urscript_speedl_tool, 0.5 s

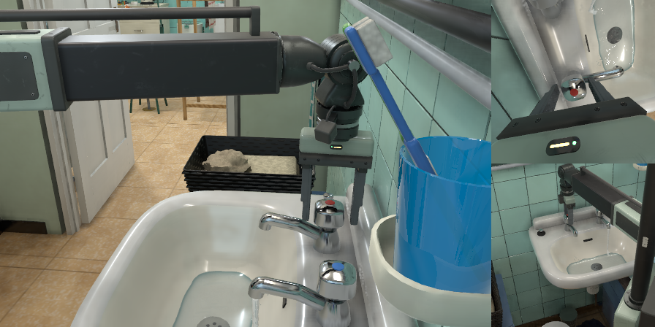R 141 381 657, 0 100 0, -98 0 18, 68. Camera 508, 0 40 92, 100 0 0

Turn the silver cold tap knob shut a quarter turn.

speedl(in_tool([0.000, 0.000, -0.087, 0.00, 0.00, 0.00]), a=5)
rq_move(98)
